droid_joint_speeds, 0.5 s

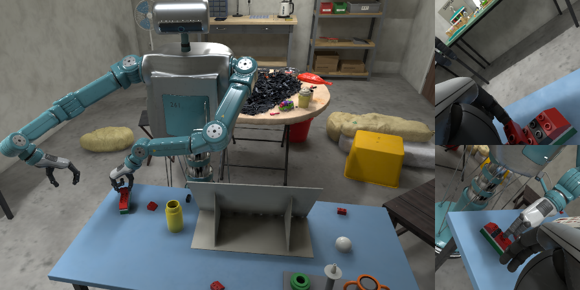R joints 63 50 -50 57 99 -105 -114, 461 -398 164, 0 0 -100, -46 89 0, 47, tips 15 16 124, 24 78 125, 7 78 125. L joints 60 -11 -89 70 46 -49 14, 371 -221 76, -1 -1 -100, -32 95 -1, 15, tips 16 -26 124, 16 -67 125, 6 -44 63. Torso joints 338. Base. Camera 1250 351 859, -84 -17 -52, -18 98 -3

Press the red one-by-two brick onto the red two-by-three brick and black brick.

[0.00, 0.00, 0.00, 0.00, 0.00, 0.00, 0.00, 0.51, 0.000, 0.000, 0.000, 0.000, 0.000, 0.000, 0.000, 0.000, 0.000, -0.02, -0.05, -0.02, -0.07, -0.02, 0.02, -0.02, 1.00, -0.003, 0.000, 0.000, 0.000, 0.000, 0.000, 0.000, 0.000, 0.000, 0.000, 0.000, 0.000, 0.000]
